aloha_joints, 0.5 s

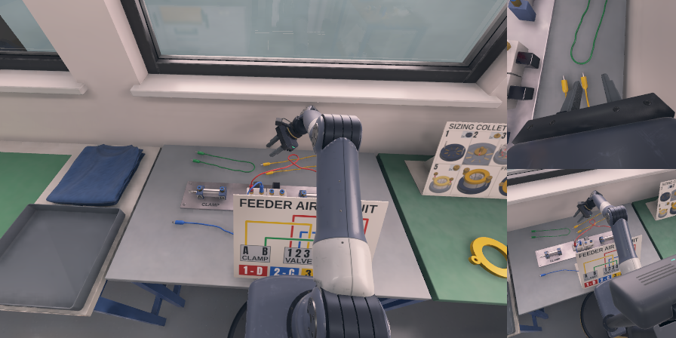R joints 2 76 39 40 73 50, 692 121 87, -3 62 -78, 92 32 22, 40. Torso joints 581. Base. Camera 18 158 781, 63 4 -78, 6 -100 0
[0.027, 1.324, 0.689, 0.705, 1.269, 0.870, 0.36, 0.581, 0.000, 0.000, 0.000]

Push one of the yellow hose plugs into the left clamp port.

[0.023, 1.482, 0.463, 0.669, 1.475, 1.112, 0.36, 0.581, 0.000, 0.000, 0.000]
